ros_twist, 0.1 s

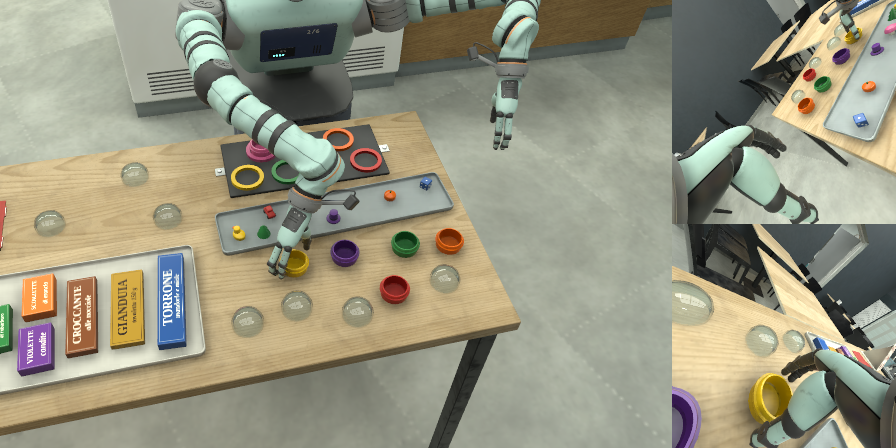R 764 -132 828, 0 0 -100, 64 -77 0, 71, tips 12 -3 104, 18 81 106, 3 81 105. L 599 340 931, 0 0 -100, -96 27 0, 71, tips 13 3 105, 17 -81 106, 3 -81 105. Base. Camera 1516 -266 1822, -63 18 -76, 24 97 3

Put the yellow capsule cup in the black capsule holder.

right_twist: {linear: {x: -0.007, y: 0.003, z: -0.023}, angular: {x: 0.00, y: 0.00, z: 0.00}}
right_gripper: {position: 0.071}
right_thumb: {thumb_x: 0.000, thumb_y: 0.000, thumb_z: 0.000}
right_index: {index_x: 0.000, index_y: 0.000, index_z: 0.000}
right_middle: {middle_x: 0.000, middle_y: 0.000, middle_z: 0.000}
left_twist: {linear: {x: 0.000, y: 0.000, z: 0.000}, angular: {x: 0.00, y: 0.00, z: 0.00}}
left_gripper: {position: 0.072}
left_thumb: {thumb_x: 0.000, thumb_y: 0.000, thumb_z: 0.000}
left_index: {index_x: 0.000, index_y: 0.000, index_z: 0.000}
left_middle: {middle_x: 0.000, middle_y: 0.000, middle_z: 0.000}
cmd_vel: {linear: {x: 0.000, y: 0.000}, angular: {z: 0.00}}
